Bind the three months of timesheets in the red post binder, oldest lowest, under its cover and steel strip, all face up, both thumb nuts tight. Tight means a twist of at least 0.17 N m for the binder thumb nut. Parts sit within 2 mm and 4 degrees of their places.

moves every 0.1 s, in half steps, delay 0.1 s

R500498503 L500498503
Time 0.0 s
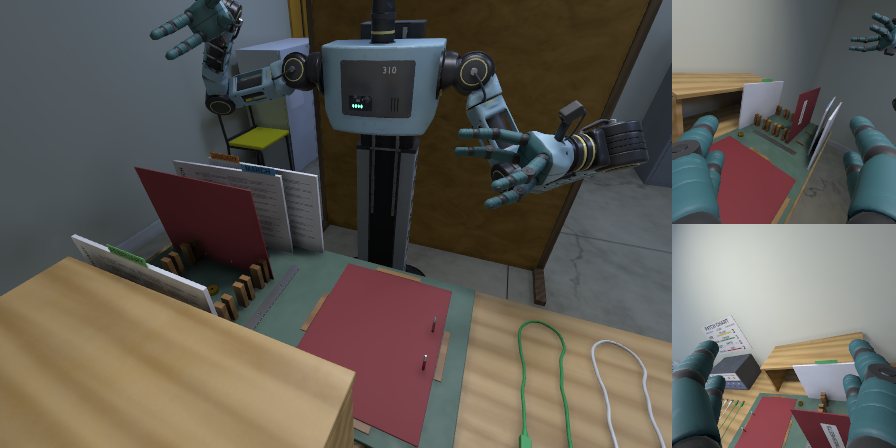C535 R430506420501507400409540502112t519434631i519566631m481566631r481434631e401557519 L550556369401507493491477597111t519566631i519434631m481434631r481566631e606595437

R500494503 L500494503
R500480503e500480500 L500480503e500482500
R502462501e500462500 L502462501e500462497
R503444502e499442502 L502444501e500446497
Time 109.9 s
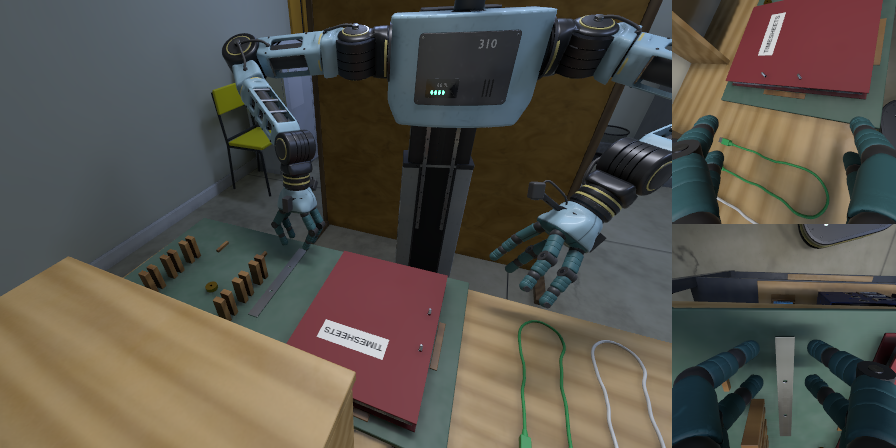C535 R467615403495599487592500461045t518469631i519530631m481530631r481470631e438528471 L565594346436573479512537592111t518566631i519434631m481433631r481566631e669539391

R480492439519500491500
R490496466511500495500
R497498488
hold
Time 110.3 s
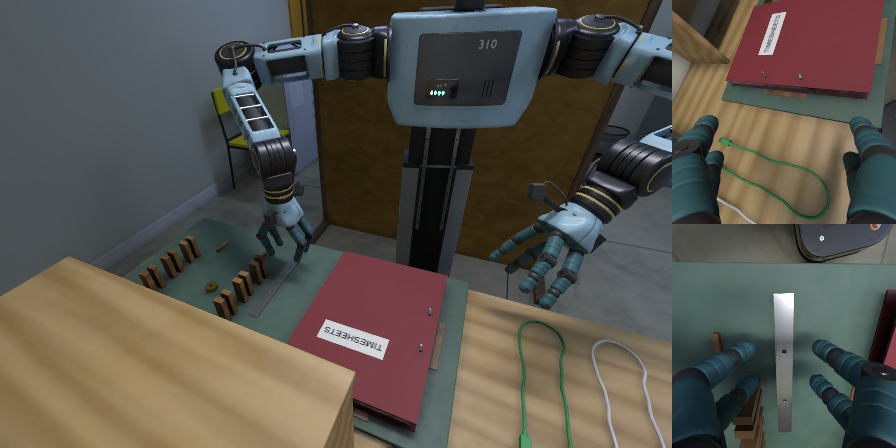C535 R463613392500600500592500461050t518467631i519533631m481533631r481467631e437530459 L565594346436574479512537592111t518566631i519434631m481433631r481566631e669539391

hold
hold
hold
R502498501t500495501i500505501m500505501r500495501
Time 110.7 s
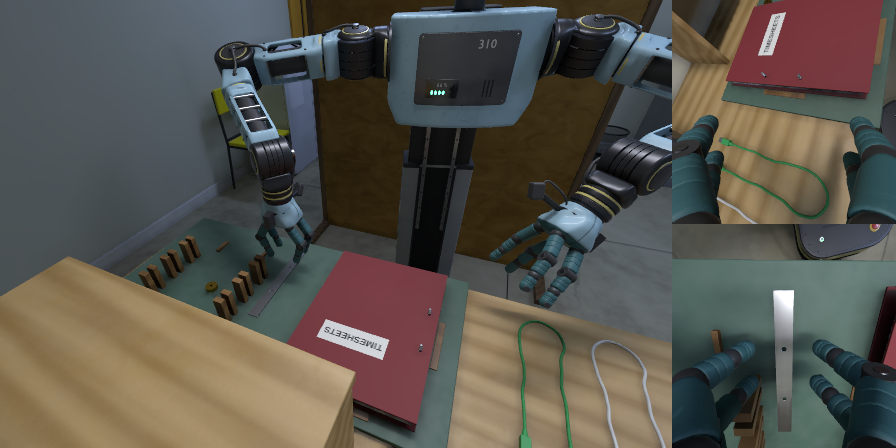C535 R462613391500600500592500461050t518467631i519533631m481533631r481467631e437530458 L565594346436574479512537592111t518566631i519434631m481433631r481566631e669539391

Rt500484502i500516502m500516502r500484502
Rt500476502i500526501m500526501r500474501
Rt500476500i500528499m500528499r500472499
Rt500481498m500520498
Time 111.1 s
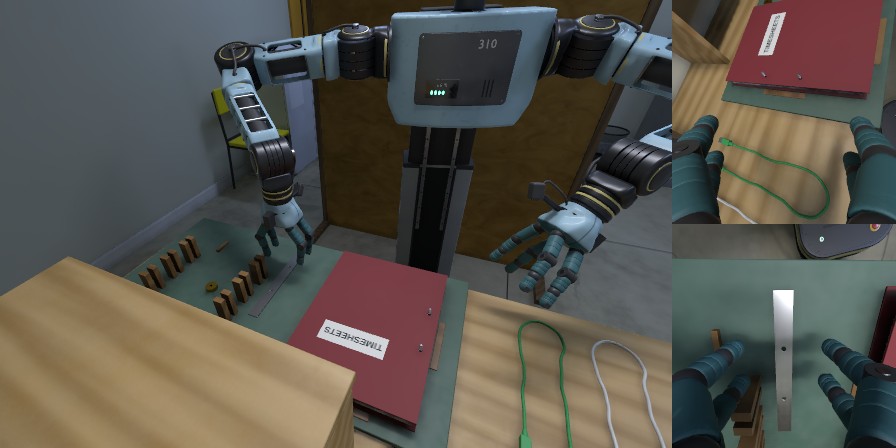C535 R462613391500600500592500461077t518452633i519546633m481546633r481454633e437530458 L565594346436574479512537592111t518566631i519434631m481433631r481566631e669539391

Rt500490498m500511498r500489498
hold
hold
R502502501t500505500i500495500m500495500r500505500
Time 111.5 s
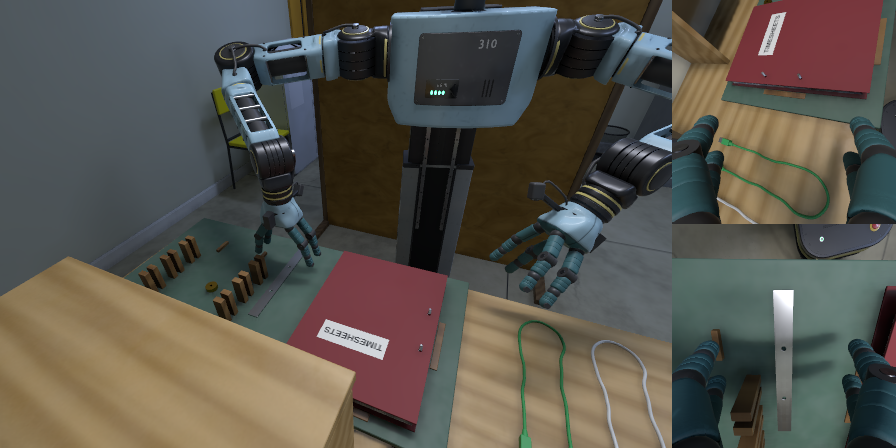C535 R462613391500600500592500461112t518434631i519565631m481565631r481435632e437530458 L565594346436574479512537592111t518566631i519434631m481433631r481566631e669539391

R500504503t500512500i500488500m500488500r500511500
R500510503r500511500
R500512503t500510499i500489499m500489499r500510499
R502514501t500511499i500490499m500490499r500510499
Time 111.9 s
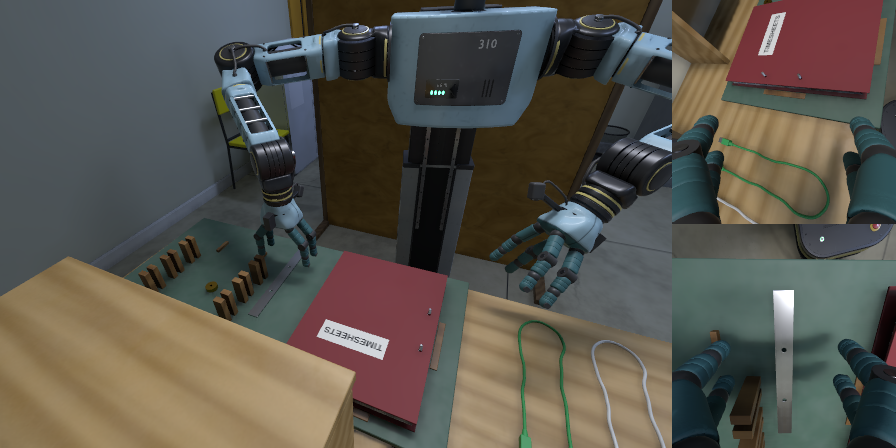C535 R462614391500600500592500461093t518446631i519555632m481555632r481445632e437530458 L565594346436574479512537592111t518566631i519434631m481433631r481566631e669539391

R502516501t500511496i500489497m500489497r500510499
R499516502t500513488i500488489m500488489r500511492
R499516502t500517483i500484485m500484485r500513487
R500516503t500514485i500485484m500485484r500516483
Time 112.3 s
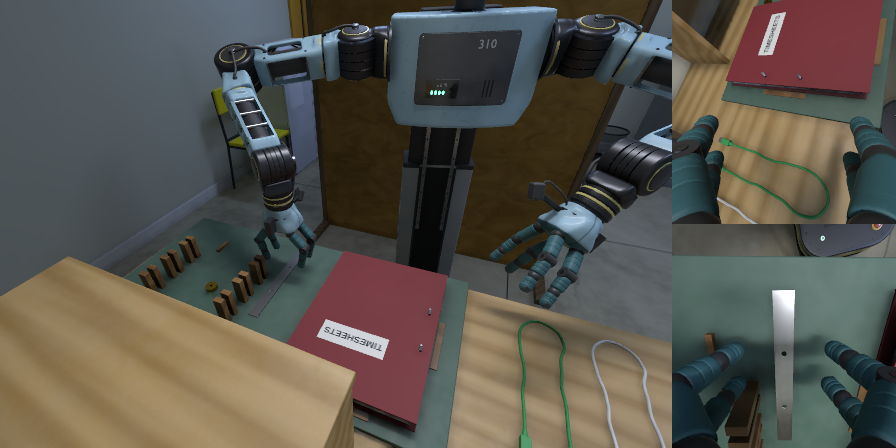C535 R462617391500600500592500461063t518461624i519541626m481541626r481457628e437530457 L565594346436574479512537592111t518566631i519434631m481433631r481566631e669539391

R500520503t500510489i500488487m500488487r500514485
R502532504t500507494i500491491m500491491r500510489
R502544501t500502497i500497496m500497496r500508493
R502550501t500503499i500498498m500498498r500502498e503508475
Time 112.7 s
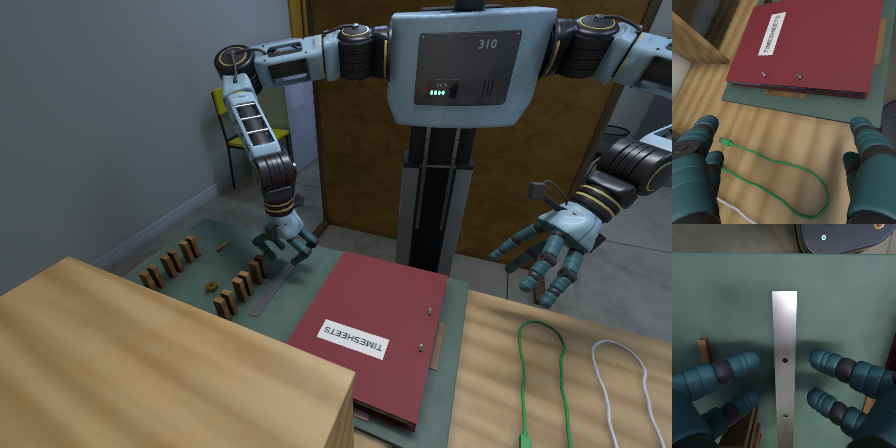C535 R462621391500600500592500461034t519475610i519526611m481526611r481473611e438531456 L565594346436574479512537592111t518566631i519434631m481433631r481566631e669539391

R502548501t500500499i500501500m500500499
R502536501t500504498i500494497m500494497r500505498
R500524503t500501500i500498499m500498499r500502499
R500512503t500505498i500493497m500493497r500507497
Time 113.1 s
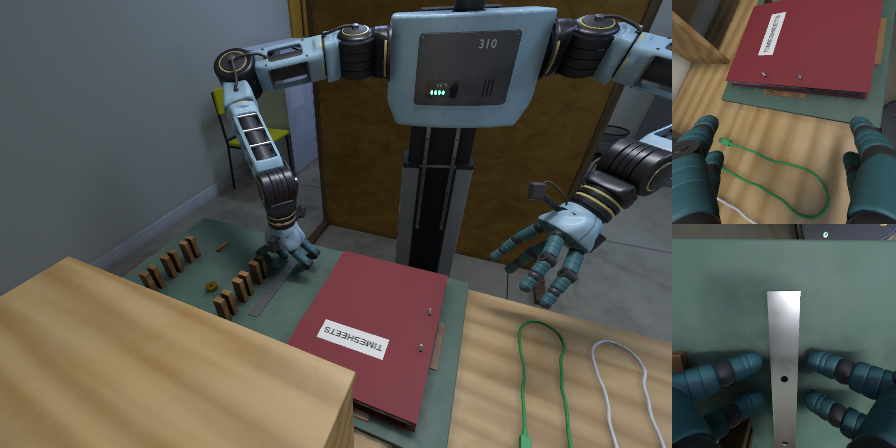C535 R462628391500600500592500461030t519478608i519523609m481523609r481477609e438533452 L565594346436574479512537592111t518566631i519434631m481433631r481566631e669539391

R500508503t500499501i500501501m500501501r500499501
hold
Rt500496502
Rm500504502r500496502
Rt500496503i500504503m500504503r500496503
Rt500503502i500497502m500497502r500503502
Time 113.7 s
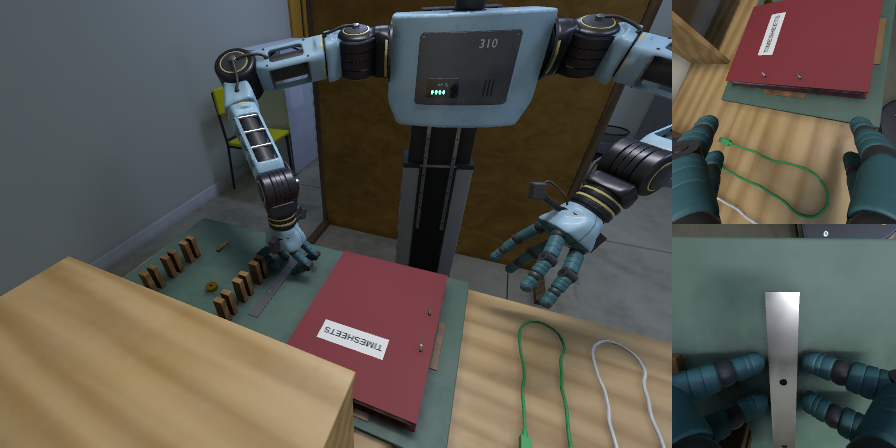C535 R462629391500600500592500461026t519478608i519521608m481521608r481479608e438533452 L566594346436573479512537592111t518566631i519434631m481433631r481566631e669539391

hold
Rt500504501i500496501m500496501r500504501
Rt500505500i500496500m500495500r500505500
Ri500496501m500496501r500504501
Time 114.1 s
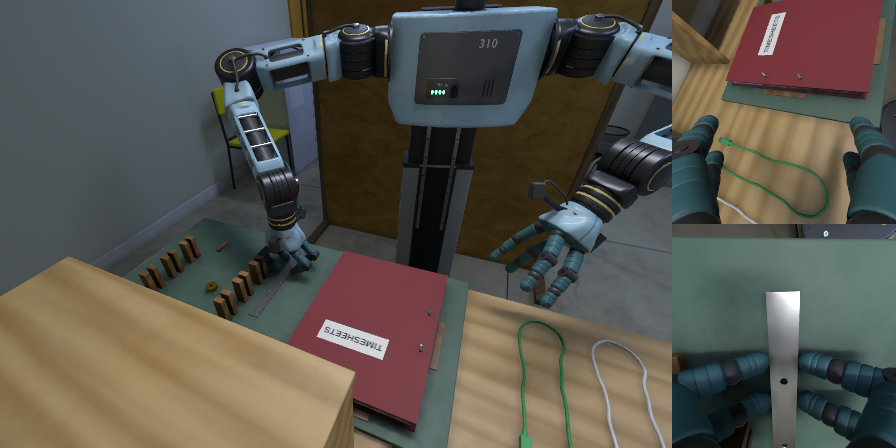C535 R462628391500600500592500461020t519482608i519518608m481518608r481482608e438533452 L565594346436573479512537592111t518566631i519434631m481433631r481566631e669539390

Rt500504501i500496501m500496501r500504501
Rt500499501i500496501m500496501r500504501
Rt500500501i500499500m500499500r500501500
Rt500502499i500497498m500497498r500503498
R500506503
R500502503
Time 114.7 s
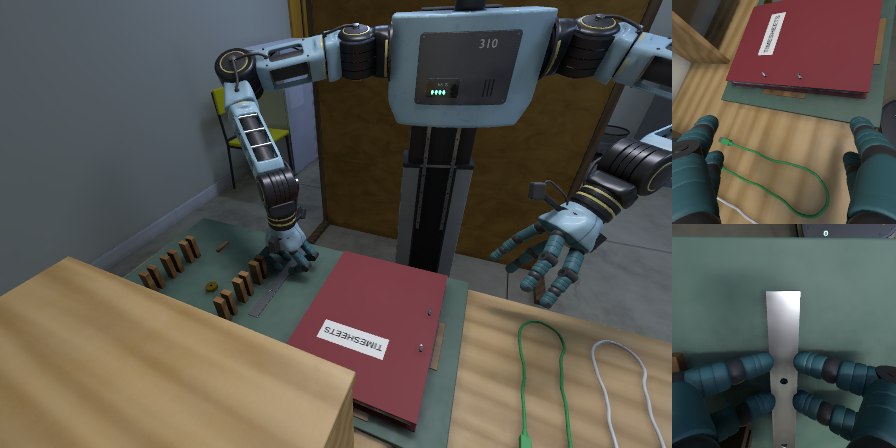C535 R462628391500600500592500461013t519485608i519514608m481514608r481485608e438533452 L565594346436573479512537592111t518566631i519434631m481433631r481566631e669539390

R503500510
R507498517
R512498531t500502499i500497499m500497499r500503499
R516498539t500502499i500496498m500496498r500504498
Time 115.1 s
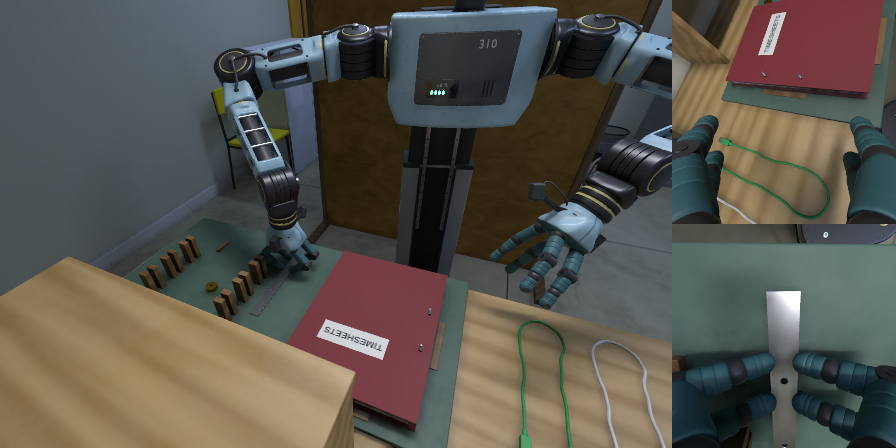C535 R463628392500600500592500461012t519486608i519514608m481514608r481486608e438533452 L565594346436574479512537592111t518566631i519434631m481433631r481566631e669539391

R519498543t500503499i500495498m500495498r500505498
R519498543t500502499i500496498m500496498r500504498
R514500535t500501499i500499499m500499499r500501499
R510500524t500499500i500501500m500501500r500499500
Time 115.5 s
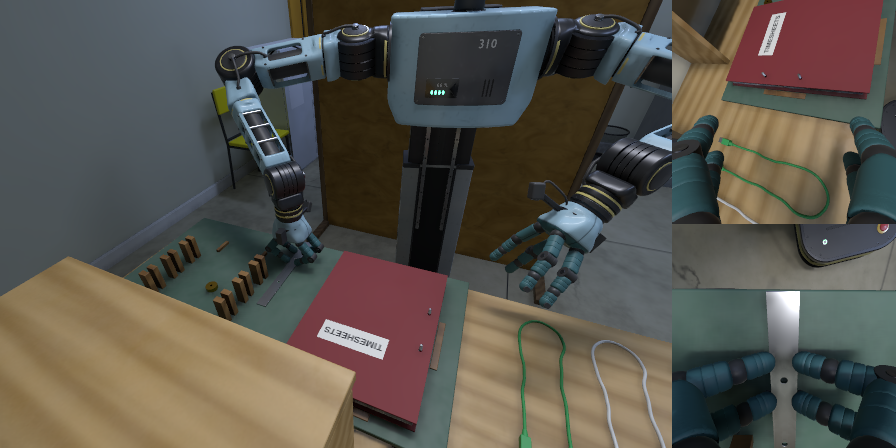C535 R465628399500600500592500461011t519486608i519514608m481514608r481486608e438532457 L565594346436574479512537592111t518566631i519434631m481433631r481566631e669539391

Rt500496500i500504500m500504500r500496500
R503498507t500494500i500506500m500506500r500494500
R500498497t500493500i500508500m500508500r500492500
R497498488t500495501i500506501m500506501r500494501
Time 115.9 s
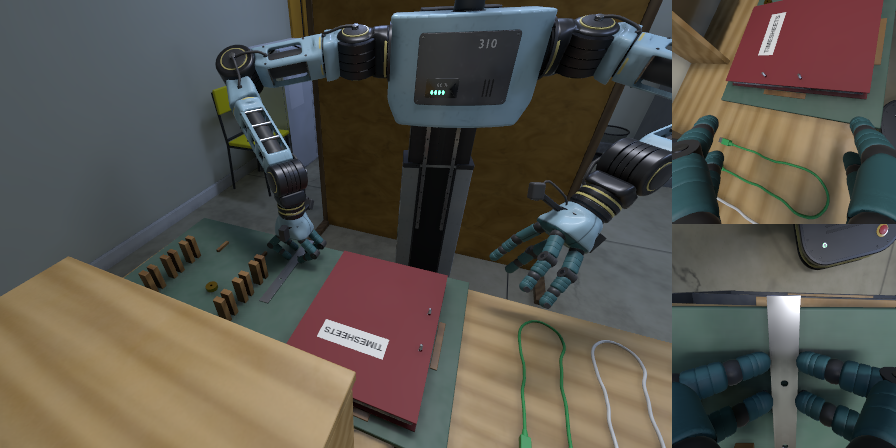C535 R466628401500600500592500461020t519482608i519518608m481518608r481482608e438532459 L565594346436574479512537592111t518566631i519434631m481433631r481566631e669539391

R490498473t500497501
R485496460t500498501
R481498454
R483502456
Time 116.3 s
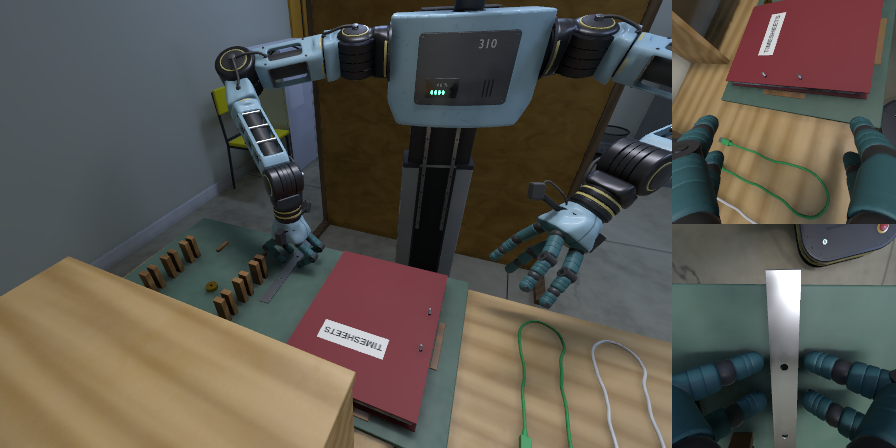C535 R464628396500600500592500461029t519477609i519522609m481522609r481478609e438532456 L565594346436574479512537592111t518566631i519434631m481433631r481566631e669539391

R489506470
R494508484
Rm500501500
R498508499r500499501
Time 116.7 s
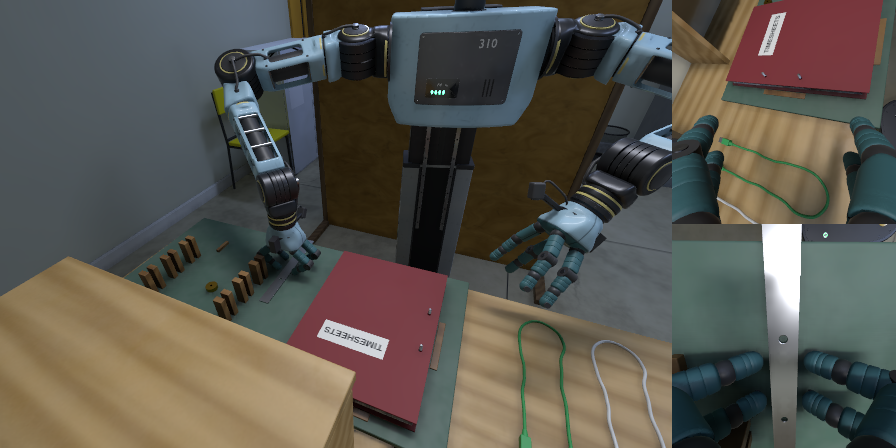C535 R463628391500600500592500461029t519477609i519522609m481522609r481478609e438533452 L565594346436573479512537592111t518566631i519434631m481433631r481566631e669539391

Ri500501501
Rm500502501r500498501
Rt500499501
Ri500502501
Rt500504501i500496501m500496501r500504501
hold
Rt500504501i500496501m500496501r500504501
Rt500504501i500496501m500496501r500504501
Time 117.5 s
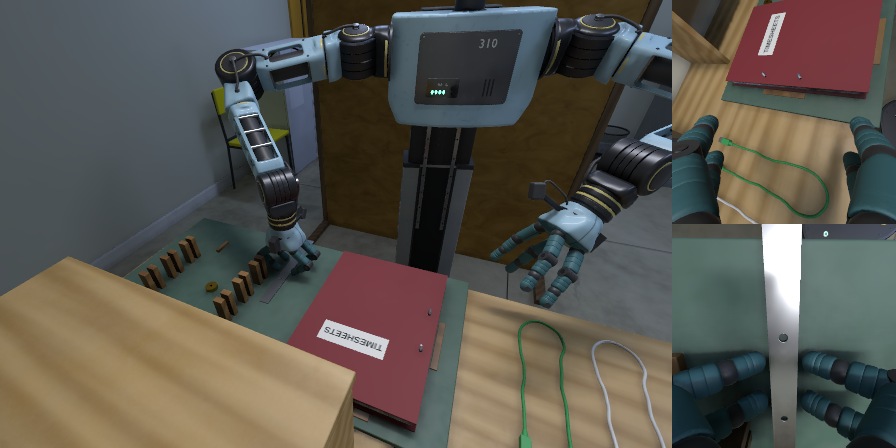C535 R462628391500600500592500461024t519480608i519520608m481520608r481480608e438534452 L565594346436573479512537592111t518566631i519434631m481433631r481566631e669539390

Rt500504501i500496501m500496501r500504501
Rt500504501i500496501m500496501r500504501
Rt500504501i500496501m500496501r500504501
Rt500500501i500500501m500500501r500500501
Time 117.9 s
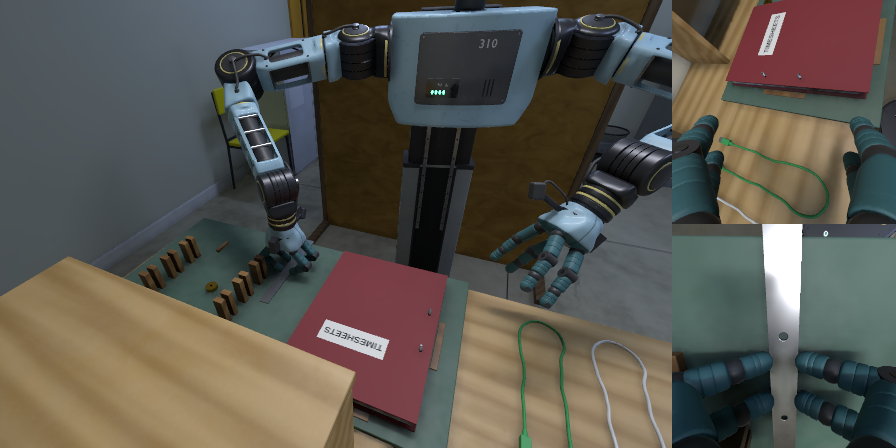C535 R462628391500600500592500461014t519485609i519516609m481516609r481485609e438534452 L565594346436573479512537592111t518566631i519434631m481433631r481566631e669539391

Rt500501499i500498498m500498498r500502498
R500508503t500502498i500496497m500496497r500503497
R500506503
R500500503i500497499m500497499
R500496503i500497499m500497499r500503499
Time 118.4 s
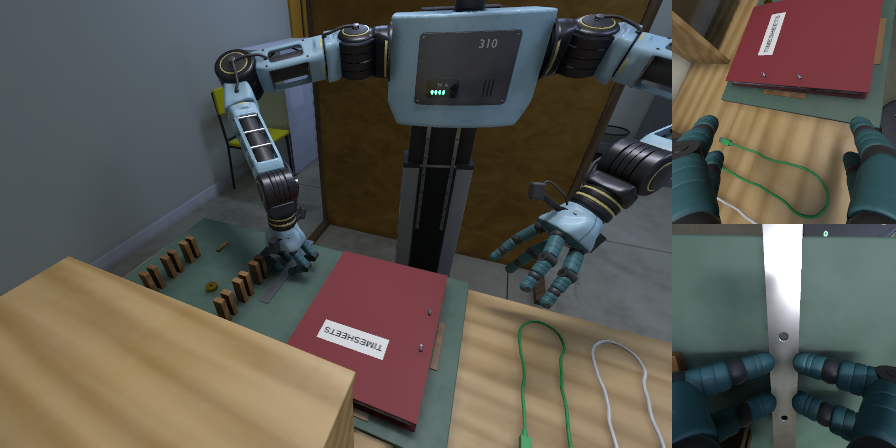C535 R462628391500600500592500461012t519486608i519514607m481514607r481486607e438534452 L565594346436573479512537592111t518566631i519434631m481433631r481566631e669539390

R500488503t500502499i500496498m500496498r500504498
R500480503t500503499i500495498m500495498r500505498
R503470502i500495497m500495497
R507464500t500504498i500494497m500494497r500506497
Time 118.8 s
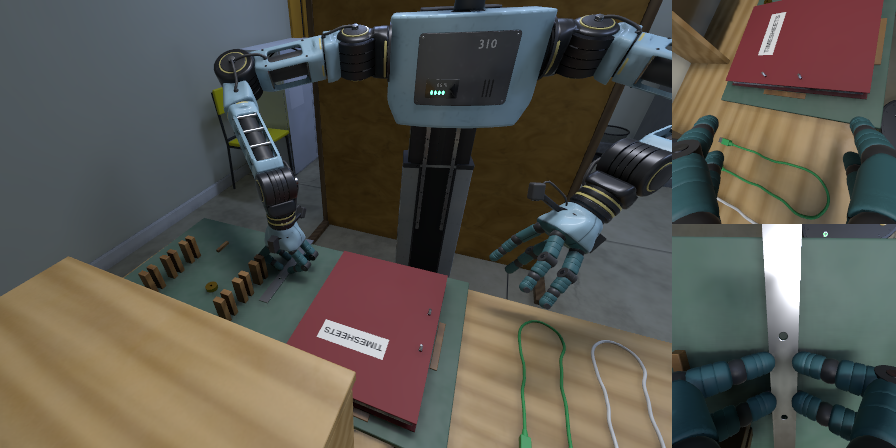C535 R462627391500600500592500461011t519486608i519514608m481514608r481486608e438533453 L565594346436574479512537592111t518566631i519434631m481433631r481566631e669539391

R515458496i500494496m500494496r500507496
R525456489t500505497i500493495m500493495r500508495
R537452480i500492495m500492495
R549454469502500501500t500505496i500492494m500492494r500509494
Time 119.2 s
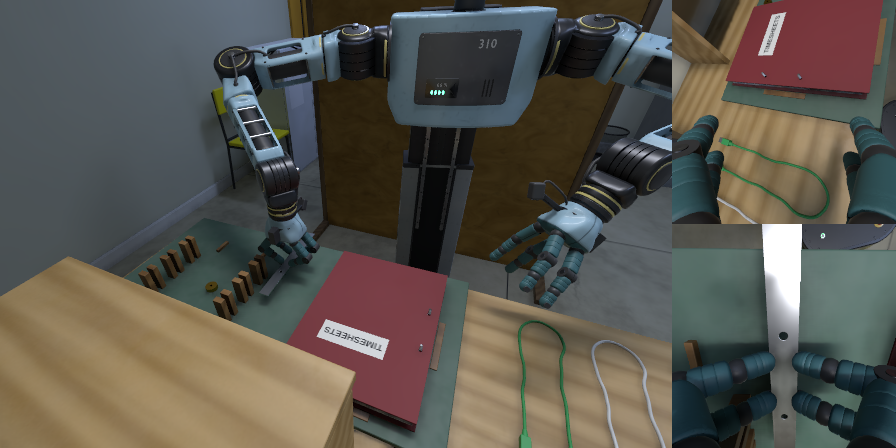C535 R464621390500600500592500461011t519486608i519514608m481514608r481486608e438532454 L565594346436574479512537592111t518566631i519434631m481433631r481566631e669539391

R562456458e509496443
R575460450e514496429
R582466443
R587470440
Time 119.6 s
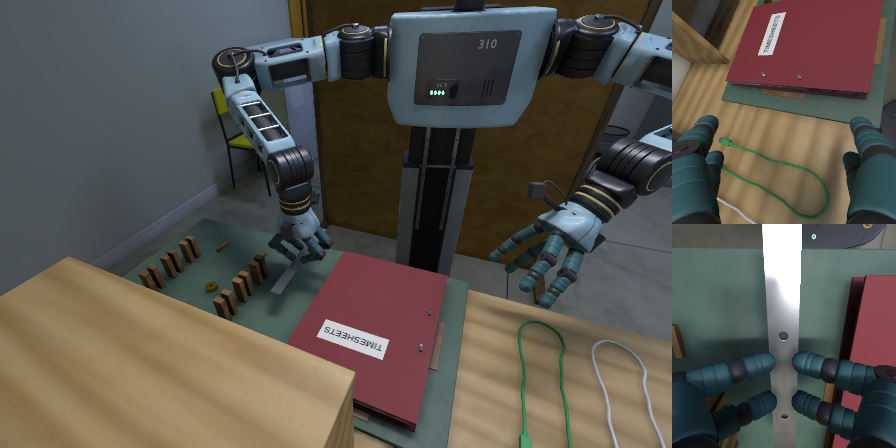C535 R473614384500600500592501461011t519486608i519514608m481514608r481486608e439531446 L565594346436574479512537592111t518566631i519434631m481433631r481566631e669539391

R591476435
R592480433
R591486432
R592490430
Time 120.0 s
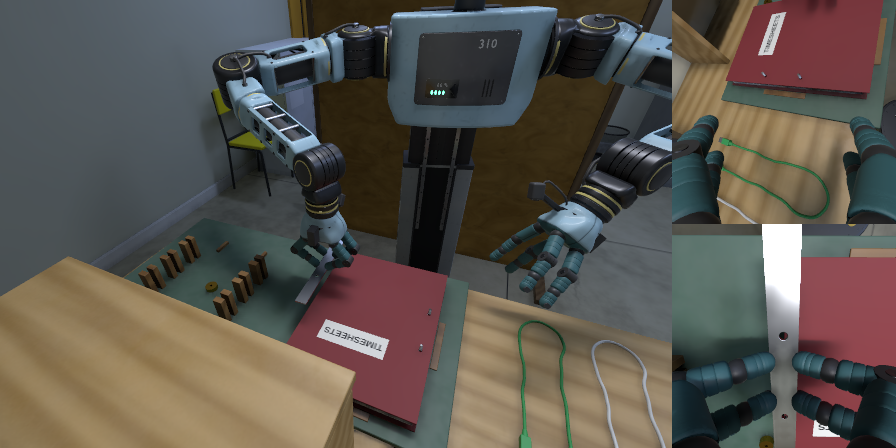C535 R487610373499600501592501461011t519486608i519514608m481514608r481486608e444532432 L565594346436574479512537592111t518566631i519434631m481433631r481566631e669539391

R592496430e566508407
R593498432e569504414
R593502432497500500500
R592504433
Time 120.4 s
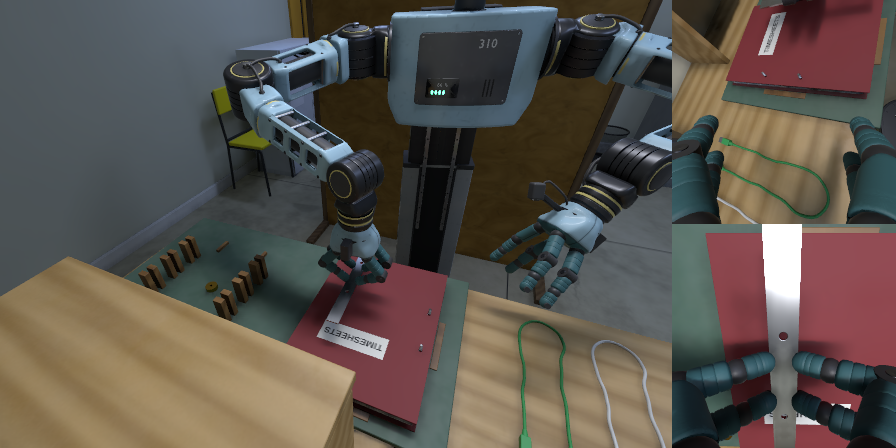C535 R501610362499600501592501461011t519486608i519514608m481514608r481486608e454534417 L565594346436574479512537592111t518566631i519434631m481433631r481566631e669539391

R587506434
R580510439497502498500
R570512447
R559516459
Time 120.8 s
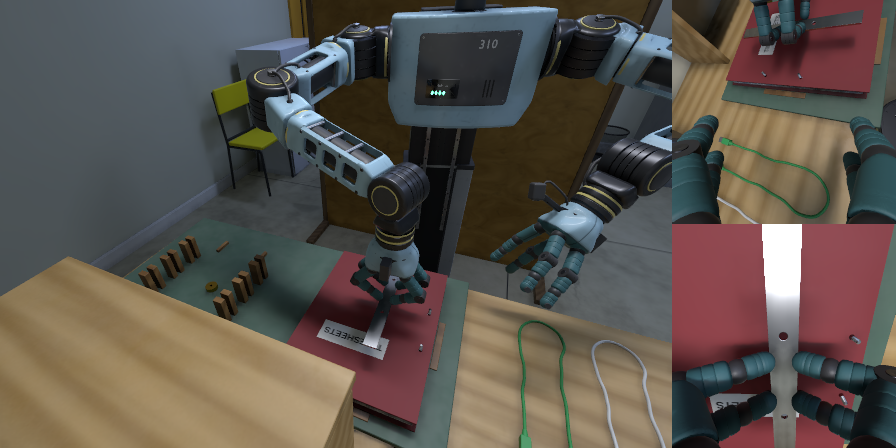C535 R515611350499600501592501461011t519486608i519514608m481514608r481486608e466536405 L565594346436574479512537592111t518566631i519434631m481433631r481566631e669539391

R545516468
R531514478
R518512486
R509510494
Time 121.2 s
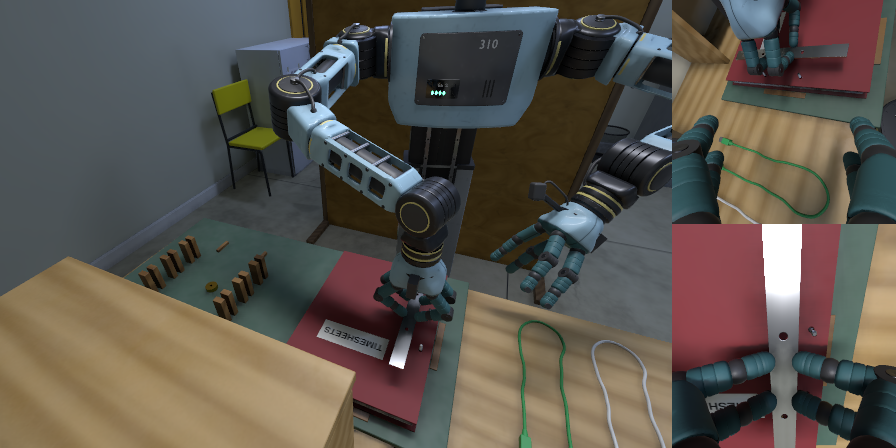C535 R524613344500600501592501460011t519486608i519514608m481514608r481486608e476538400 L566594346436574479512537592111t518566631i519434631m481433631r481566631e669539391

hold
Ri500491494m500491494r500510493
R499500502
hold
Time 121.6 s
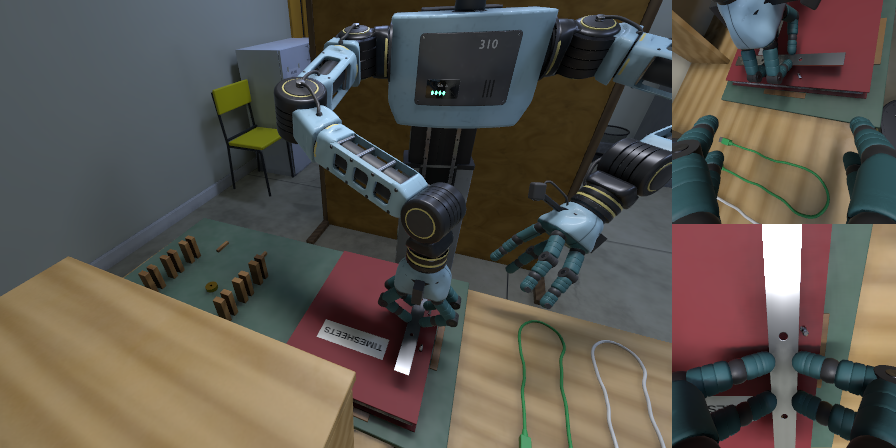C535 R525615343500600500592500460011t519486608i519514608m481514608r481486608e477539399 L565594346436573479512537592111t518566631i519434631m481433631r481566631e669539391

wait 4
R498498503
hold
hold
hold
R503500500
R507500497
R515502493
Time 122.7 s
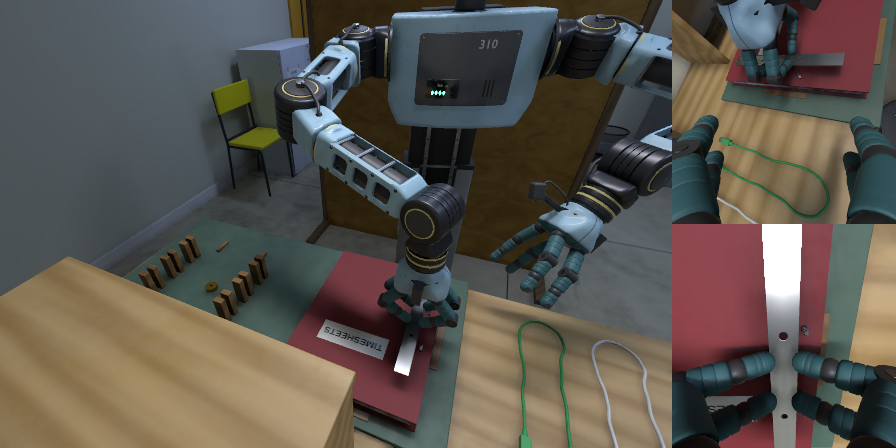C535 R525615343500600500592500460011t519486608i519514608m481514608r481486608e477539400 L565594346436573479512537592111t518566631i519434631m481433631r481566631e669539391

R520504490497500500500
R520506490
R516508492
R511508495
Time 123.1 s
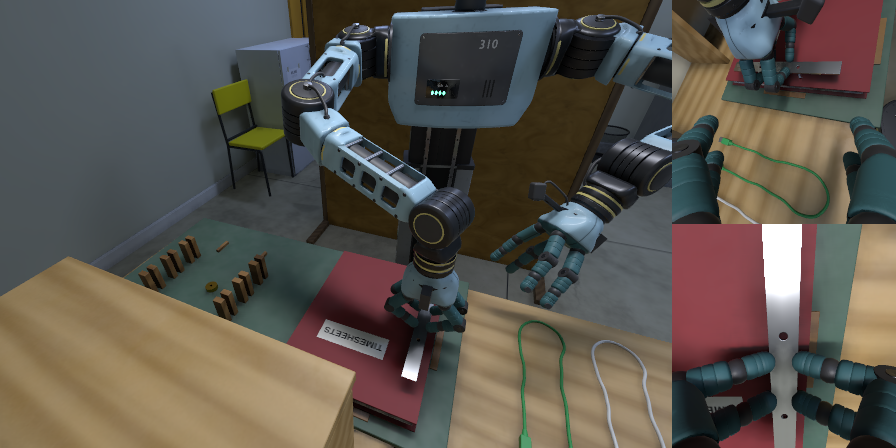C535 R528616341500600499592500460011t519486608i519514608m481514608r481486608e481540398 L566594346436573479512537592111t518566631i519434631m481433631r481566631e669539391

R506506499
R502506501
hold
R498504503
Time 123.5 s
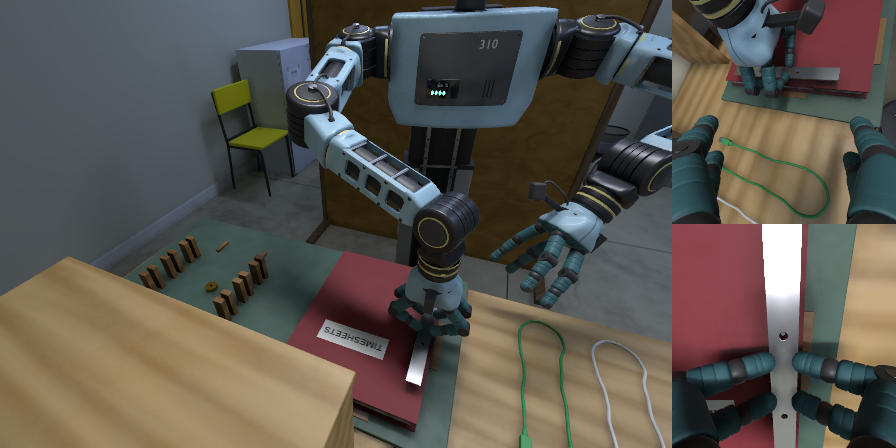C535 R529617340500600499592500460011t519486608i519514608m481514608r481486608e482540398 L565594346436573479512537592111t518566631i519434631m481433631r481566631e669539391

R496502502
R497502500500502500500
R500500500
hold
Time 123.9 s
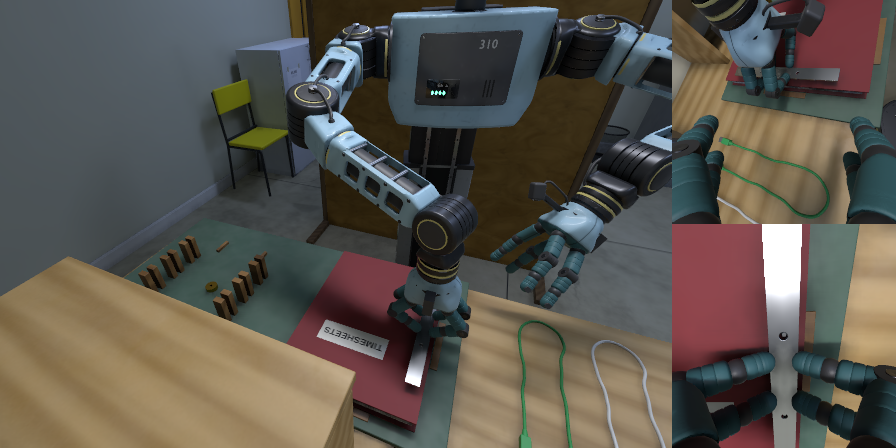C535 R529618340500600499592500460011t519486608i519514608m481514608r481486608e483541398 L566594346436573479512537592111t518566631i519434631m481433631r481566631e669539391

R503498502500498500500
R501498506500500500500
R500498507500502500500
R498500506
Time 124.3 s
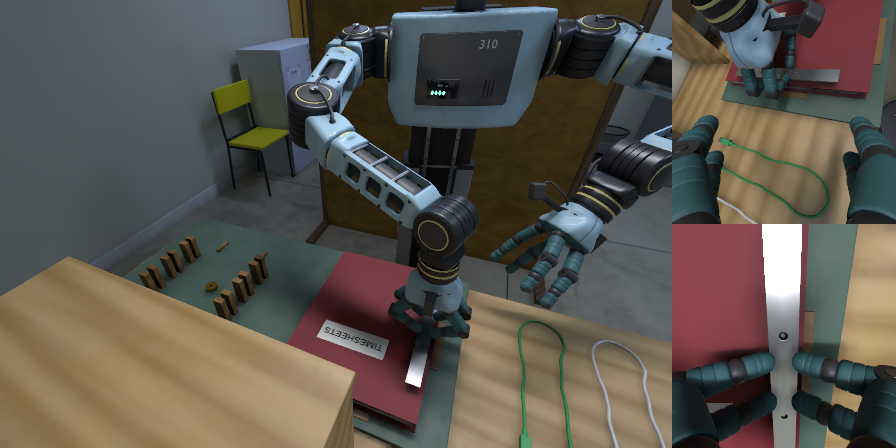C535 R529618340500600499592500460011t519486608i519514608m481514608r481486608e483541398 L565594346436573479512537592111t518566631i519434631m481433631r481566631e669539391

R496500502500500500500
hold
R499500502t500505498m500490493
hold
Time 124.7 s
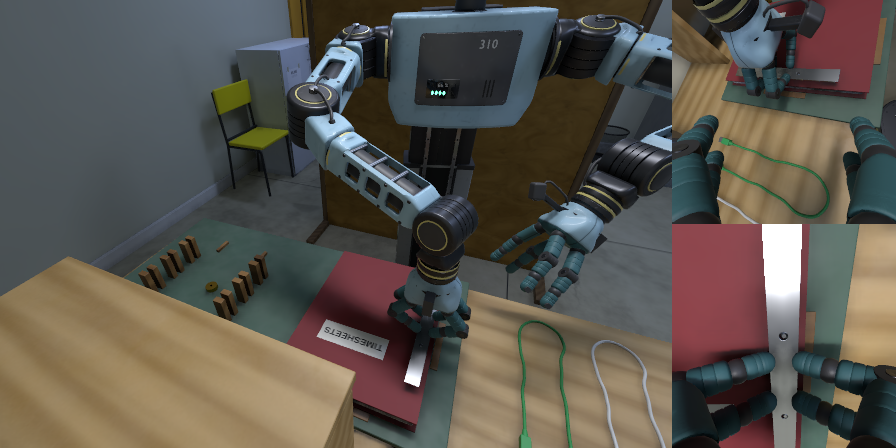C535 R529618340500600499591500459011t519486608i519514608m481514608r481486608e483541398 L566594346436573479512537592111t518566631i519434631m481433631r481566631e669539391

hold
hold
R499502502t500507496i500489492m500489491r500512490
R499504502t500511492i500483486m500483485r500518483
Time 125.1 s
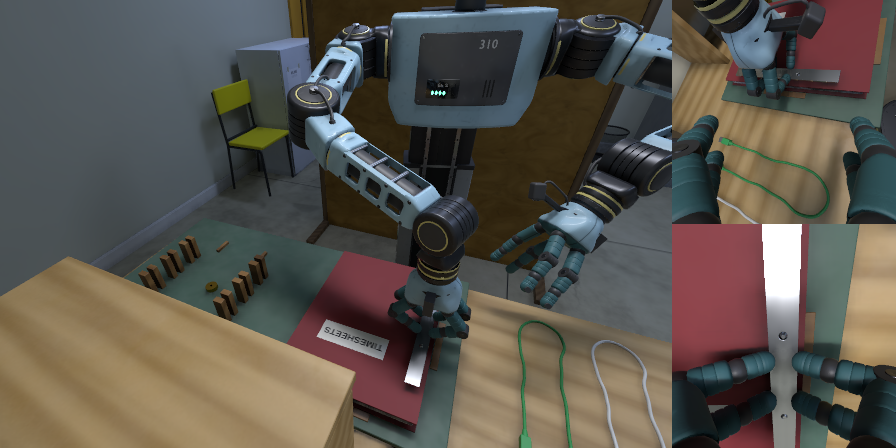C535 R529619340500600499591500460011t519486609i519514608m481514608r481486609e483541398 L566594346436573479512537592111t518566631i519434631m481433631r481566631e669539391

R499508502t500513490i500481483m500481482r500520480
R499512502t500510493i500485488m500485487r500516486
R499512502t500504498i500494496m500494496r500506496
Rt500499500i500501500m500501500r500499500
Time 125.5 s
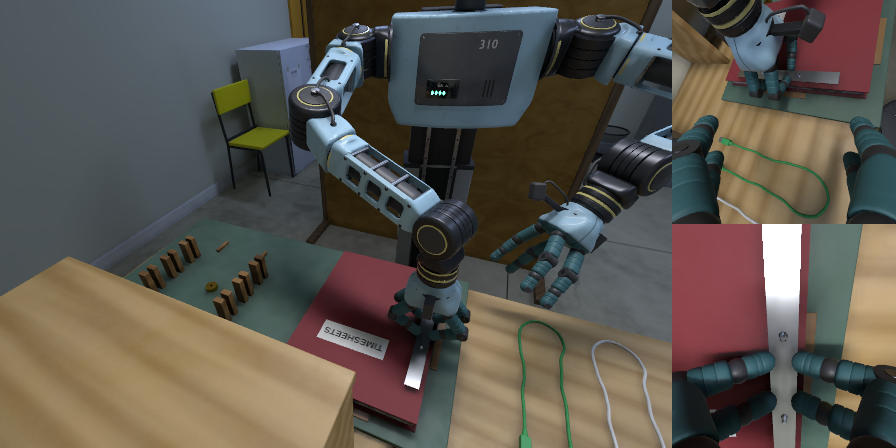C535 R529620340500600500591500460011t519486609i519513608m481514608r481486609e483542398 L566594346436573479512537592111t518566631i519434631m481433631r481566631e669539391

Rt500496500i500504500m500504500r500496500
R499494504t500494500i500506500m500506500r500494500
R498480503498498499500t500490501i500511501m500511501r500489501
R493460503498496499500t500492501
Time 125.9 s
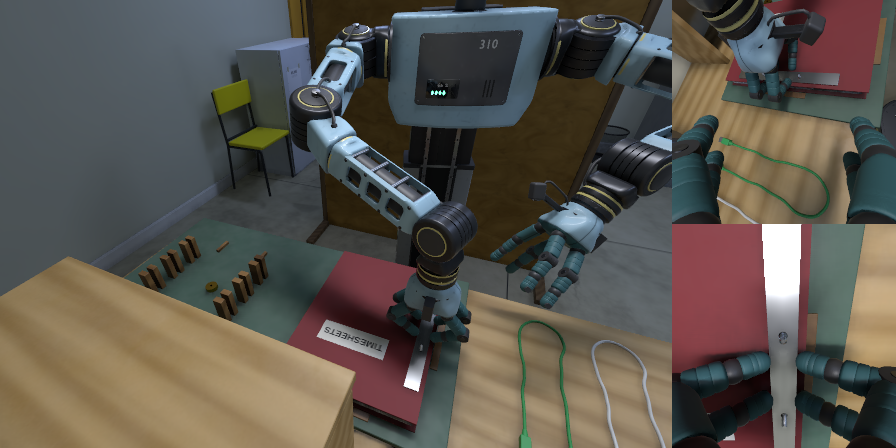C535 R529621340500600499591500460020t519481609i519518608m481518608r481482609e484542398 L566594346436573479512537592111t518566631i519434631m481433631r481566631e669539391

R478434504501488496500i500506501m500506501
R457414509501478491500
R424410517504464488500
R392418524505454486500
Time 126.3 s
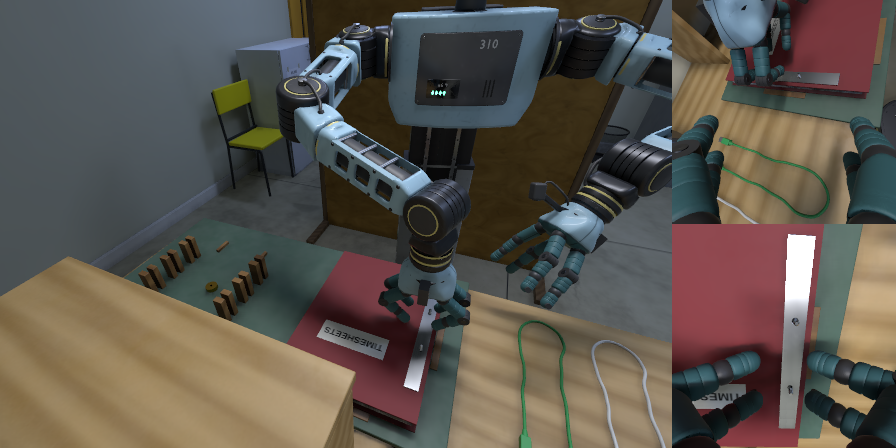C535 R525610341503600499594497467033t519475610i519525609m481525609r481475609e478538399 L566594346435573479512537592111t518566631i519434631m481433631r481566631e669539391

R365438531504448488500
R347458538504446491500t500497503i500504503m500503503r500497503
R338474544505446493500t500485515i500517518m500517518r500483518
R333484548502446497500t500474520i500530521m500530521r500471521
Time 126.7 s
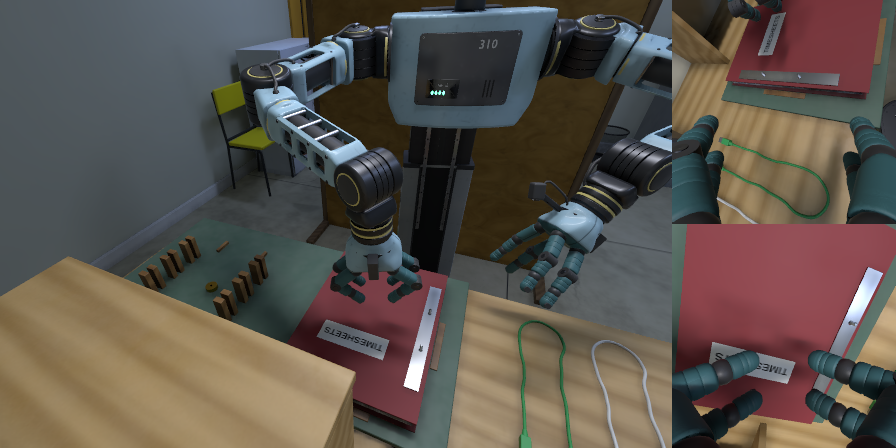C535 R504601345509600502599492494038t519473612i519527611m481526611r481473611e463533408 L565594346436573479512537592111t518566631i519434631m481433631r481566631e669539391

R333490550502448497500t500466516i500533517m500534517r500467517
R335492552500450497500t500477508
R336492554498450499500t500488502i500515501m500515501r500484501e446488575
R337494556497452500500t500494500e452484577
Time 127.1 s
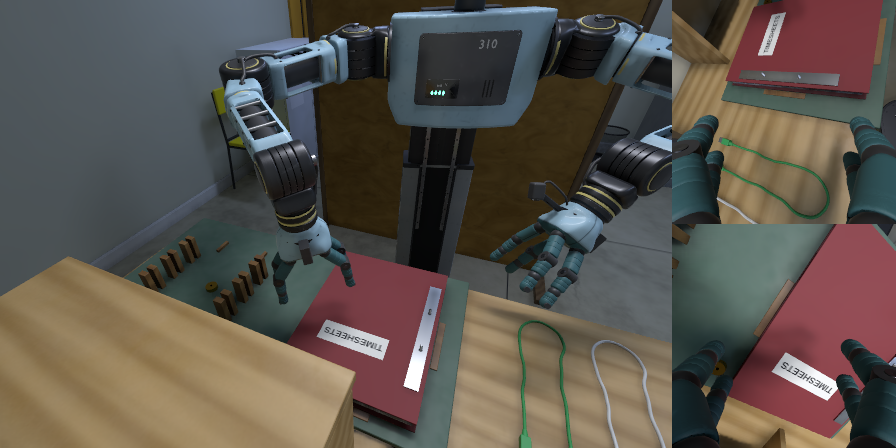C535 R478599353510599505597489523106t518438631i519560632m481561631r481440632e450532421 L565594346436573479512537592111t518566631i519434631m481433631r481566631e669539391

R336496557496452499500
R339502557494452501500r500499500
R343512557495454504500
R349522557493456507500
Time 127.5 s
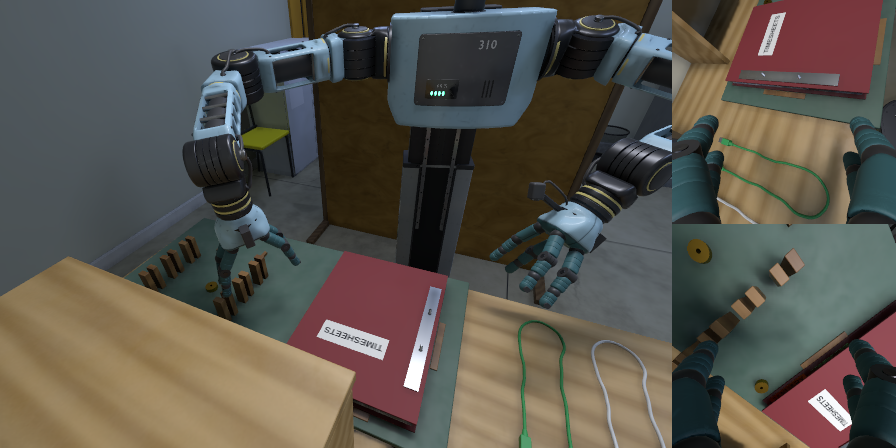C535 R452599362509599505587490548112t518434631i519566631m481566631r481434631e443530434 L565594346436574479512537592111t518566631i519434631m481433631r481566631e669539391

R361534553493460510500
R380540547492466511500
R410538536493474513500
R438530525495482511500
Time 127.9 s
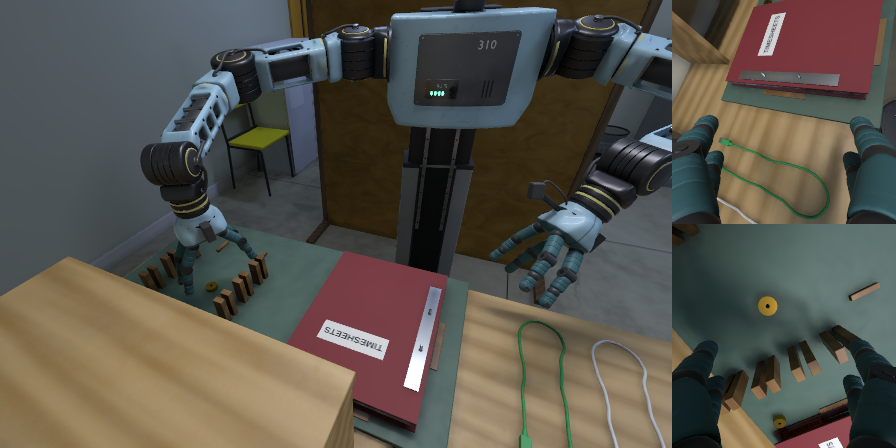C535 R430605370505600502575495566112t518434631i519566631m481566631r481434631e440531442 L565594346436574479512537592111t518566631i519434631m481433631r481566631e669539391

R468518514
hold
R495502504498498503500
hold
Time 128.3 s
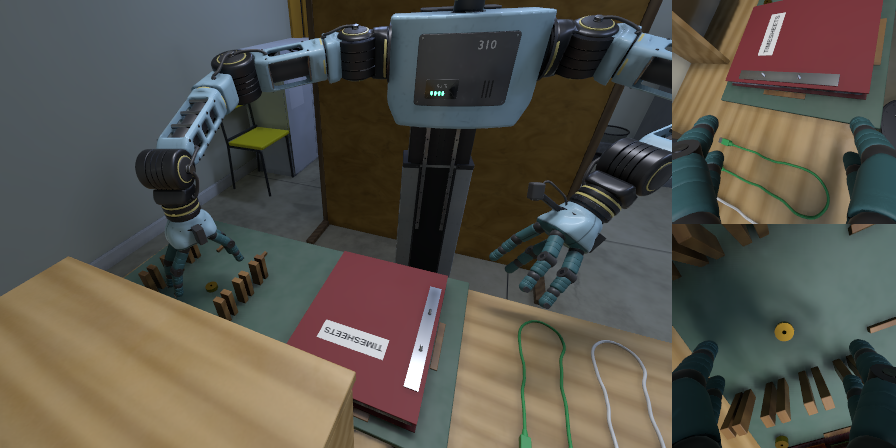C535 R424608372501600500571499571112t518434631i519566631m481566631r481434631e439532444 L565594346436574479512537592111t518566631i519434631m481433631r481566631e669539391

hold
hold
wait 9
R503502502t500512500i500487500m500487500r500512500
R503508502
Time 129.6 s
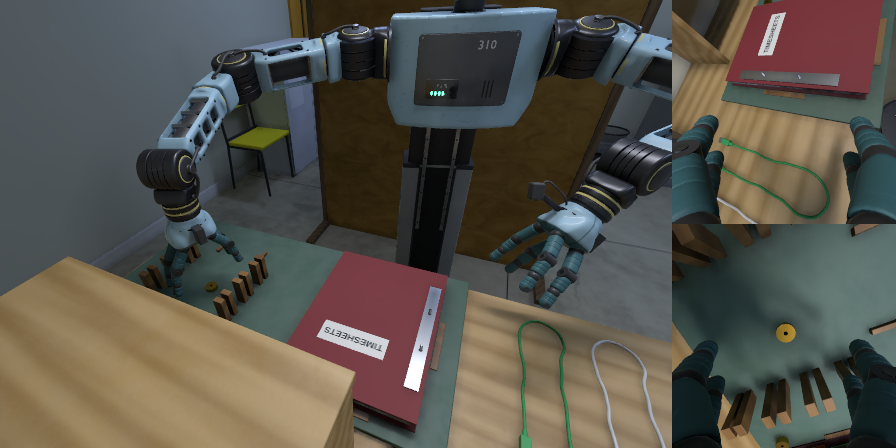C535 R423608372500600500570500571112t518434631i519565631m481565631r481434631e439532445 L565594346436574479512537592111t518566631i519434631m481433631r481566631e669539391

R504514501t500511500i500488500m500488500r500511500
R504520501t500510500i500489500m500489500r500510500
R507522500t500511500i500488500m500488500r500511500
R507524500t500510500i500488500m500488500r500511500
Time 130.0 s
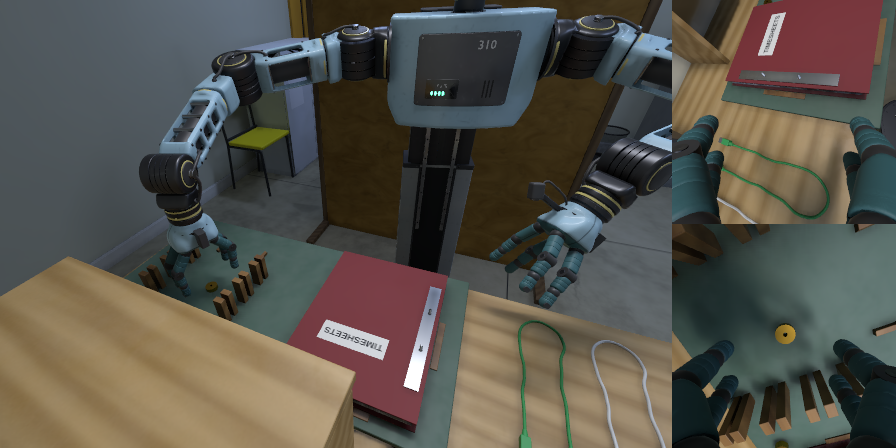C535 R424611372500600500570500571084t519450632i519550631m481550631r481449632e439532444 L565594346436574479512537592111t518566631i519434631m481433631r481566631e669539391

R507524500t500510500i500489500m500489500r500510500
R507526500t500511500i500488500m500489500r500511500
R504528501t500511500i500488500m500488500r500511500
R504532501t500511500i500490500m500490500r500511500
